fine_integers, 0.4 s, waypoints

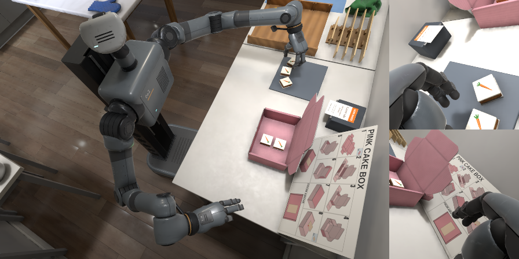R 511 -377 987, 28 19 -94, 77 53 34, 96, tips 16 -13 122, 29 106 124, 6 107 125, -13 40 67. L 637 411 904, -8 2 -100, -74 67 7, 59, tips 17 -9 124, 27 -84 125, 6 -84 125, -13 -40 66. Base. Camera 563 -433 1768, -28 37 -89, 93 32 -17
51065,-37671,98693,13653,26055,4608,9600,1641,-1271,12181,2904,10578,12356,560,10675,12489,-1313,4049,6667,63675,41133,90419,12443,-28160,-810,5864,1697,-883,12353,2696,-8422,12492,560,-8372,12493,-1311,-4016,6631,0,0,0

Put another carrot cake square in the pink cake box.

51055,-37676,98690,13655,26054,4598,9600,1650,-1300,12233,2892,10565,12369,560,10697,12485,-1307,4049,6655,62967,48675,89988,15706,-26330,-1880,5837,1690,-915,12353,2735,-8476,12490,560,-8386,12495,-1326,-4014,6641,6,0,-2
